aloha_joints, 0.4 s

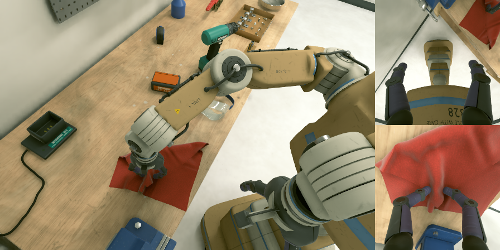R joints 99 8 -124 46 -70 28 -27, 519 -246 16, 0 -1 -100, -92 38 0, 24, tips 0 -22 145, 0 19 146. L joints 148 -14 -117 74 -63 64 -90, 347 5 277, 0 0 -100, 0 -100 0, 126, tips 0 75 146, 0 -74 147. Torso joints 503. Camera 536 38 709, -22 -52 -82, -96 27 9
[2.578, -0.250, -2.048, 1.294, -1.103, 1.110, -1.564, 1.00, 0.000, 0.075, 0.146, 0.000, -0.074, 0.147, 1.731, 0.140, -2.169, 0.809, -1.229, 0.486, -0.465, 0.19, 0.000, -0.022, 0.145, 0.000, 0.019, 0.146, 0.503]

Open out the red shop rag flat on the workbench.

[2.578, -0.251, -2.049, 1.293, -1.103, 1.111, -1.565, 1.00, 0.000, 0.075, 0.146, 0.000, -0.074, 0.147, 1.728, 0.139, -2.173, 0.802, -1.228, 0.492, -0.469, 0.32, 0.000, -0.029, 0.146, 0.000, 0.028, 0.147, 0.503]
